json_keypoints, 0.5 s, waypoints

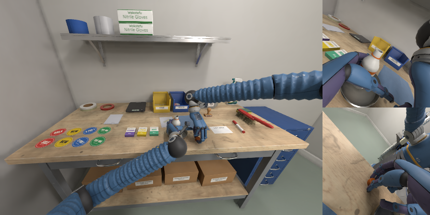R 638 -259 21, 0 0 -100, -99 -12 0, 22, tips 15 27 145, 24 63 143, 6 63 143, -9 36 58. L 713 -185 60, 67 -70 -26, -72 -69 0, 96, tips 15 16 142, 23 -95 142, 6 -95 142, -11 -96 138. Camera 161 -10 442, 90 -7 -42, -7 -100 1
{"right": {"points": [637.8, -259.4, 140.9, 658.5, -256.7, 20.9, 617.2, -261.8, 20.9], "thumb": [14.8, 26.7, 144.7], "index": [24.4, 63.5, 142.9], "middle": [6.2, 63.0, 143.0], "ring": [-8.9, 35.8, 57.9]}, "left": {"points": [632.9, -101.3, 90.4, 671.5, -225.0, 59.6, 755.1, -144.7, 59.8], "thumb": [15.0, 16.0, 142.3], "index": [23.0, -95.2, 142.2], "middle": [6.1, -94.9, 142.0], "ring": [-10.7, -95.8, 137.8]}}

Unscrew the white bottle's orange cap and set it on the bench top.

{"right": {"points": [637.6, -259.8, 137.2, 651.1, -257.5, 17.2, 624.7, -261.2, 17.2], "thumb": [18.8, 57.7, 141.7], "index": [20.7, 44.2, 135.7], "middle": [5.9, 46.7, 135.4], "ring": [-8.9, 35.8, 57.8]}, "left": {"points": [633.2, -101.4, 90.5, 672.7, -223.9, 59.3, 753.8, -146.6, 59.6], "thumb": [15.2, 11.7, 141.4], "index": [22.9, -95.5, 142.1], "middle": [6.0, -94.6, 142.2], "ring": [-10.6, -96.1, 137.8]}}
